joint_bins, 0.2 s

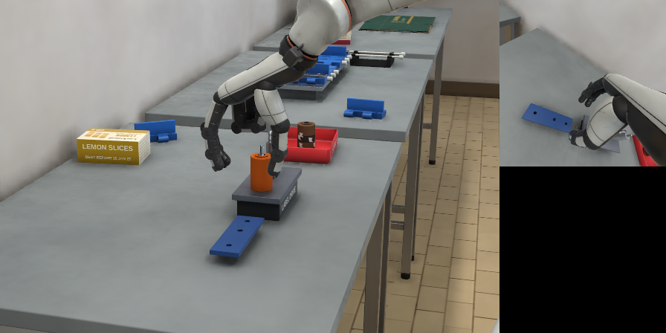R joints -5 -2 113 -14 38 -4, 616 62 983, 0 -1 -100, 100 3 0, 75, tips 21 18 176, 34 115 178, 9 115 178, -14 58 94, -30 56 84. Torso joints 405. Base. Camera -4 1235 1404, 44 -84 -31, -89 -46 0

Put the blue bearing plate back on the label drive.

119 132 139 143 110 116 147 128 128 128 128 128 128 128 128 128 128 128 128 128 128 128 128 128 128 128
